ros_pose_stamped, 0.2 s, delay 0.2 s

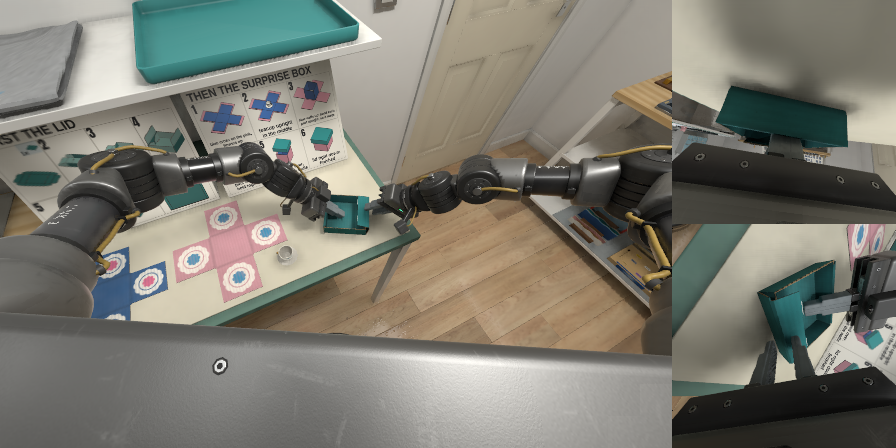R 528 -77 51, 27 62 -74, 1 77 64, 22. L 525 17 23, -1 -72 -69, 100 -1 0, 0. Base. Head 3 59. Camera 116 4 635, 52 3 -85, 6 -100 0
right_pose: {position: {x: 0.5282, y: -0.0767, z: 0.0515}, orientation: {x: 0.048, y: 0.932, z: 0.337, w: 0.126}}
right_gripper: {position: 0.0218}
left_pose: {position: {x: 0.5253, y: 0.0172, z: 0.0231}, orientation: {x: 0.654, y: 0.647, z: -0.277, w: 0.276}}
left_gripper: {position: 0.0000}
base: {forward: 0.0000, left: 0.0000, turn_left: 0.000}
head: {pan: 0.060, tilt: 1.024}

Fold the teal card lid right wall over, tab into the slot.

right_pose: {position: {x: 0.5293, y: -0.0621, z: 0.0455}, orientation: {x: 0.034, y: 0.958, z: 0.257, w: 0.126}}
left_pose: {position: {x: 0.5244, y: 0.0187, z: 0.0142}, orientation: {x: 0.657, y: 0.650, z: -0.273, w: 0.267}}
left_gripper: {position: 0.0005}
head: {pan: 0.058, tilt: 1.024}
